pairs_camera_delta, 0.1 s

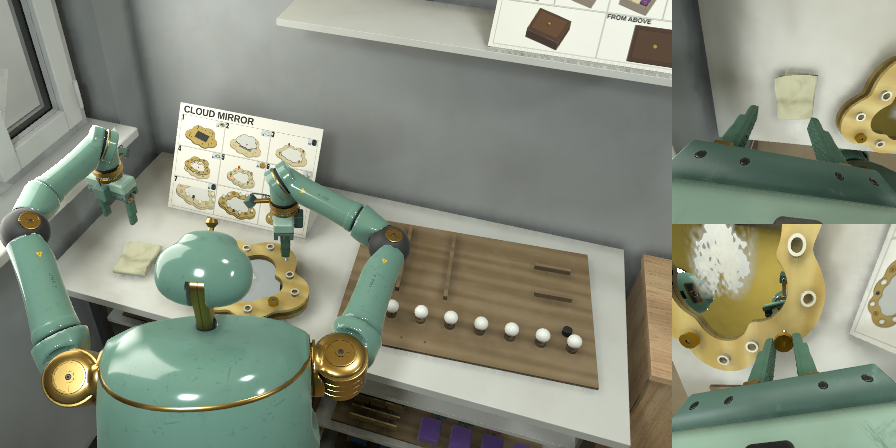R -126 59 1601, -2 76 65, -1 -65 76, 25. L -540 -23 1590, -2 76 65, 92 27 -30, 70. Base. Camera 1163, 2 -76 -65

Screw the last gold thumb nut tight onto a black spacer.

R: position x=+0 y=+7 z=+6 rotation rx=+0.0 ry=+0.0 rz=+0.0 grip=-25 | L: position x=+0 y=+0 z=+0 | base forward=+0 left=+0 turn_left=+0.0
